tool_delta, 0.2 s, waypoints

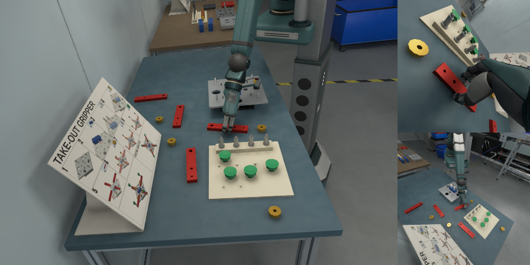R 42 625 863, -21 98 6, -26 0 -97, 28, tips 15 22 124, 24 65 125, 6 65 125. Base. Camera 642, -7 59 80, 99 11 0

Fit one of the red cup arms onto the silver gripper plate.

R499499500500500500484t501518496i498491497m500492497
